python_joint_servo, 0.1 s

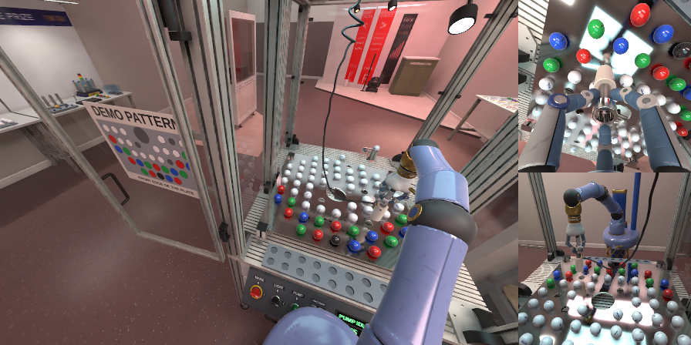R joints 19 52 12 45 -9 81 -101, 665 -153 232, 4 -1 -100, -1 100 -1, 19, tips 0 -17 146, 15 9 146, -15 10 146. Torso joints 542. Base. Head 20 39. Camera 21 180 778, 73 27 -63, 34 -94 0
arm.servo_j([0.331, 0.910, 0.211, 0.777, -0.164, 1.422, -1.761])
arm.gripper.move(0.019)
arm.move_thumb(0.000, -0.017, 0.146)
arm.move_index(0.015, 0.009, 0.146)
arm.move_middle(-0.015, 0.010, 0.146)
torso.move(0.542)
base.move(0.000, 0.000, 0.000)
head.move(0.351, 0.680)

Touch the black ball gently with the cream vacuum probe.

arm.servo_j([0.332, 0.951, 0.208, 0.726, -0.167, 1.422, -1.772])
arm.gripper.move(0.005)
arm.move_thumb(-0.001, -0.004, 0.139)
arm.move_index(-0.005, -0.003, 0.134)
arm.move_middle(0.001, 0.002, 0.137)
head.move(0.349, 0.682)
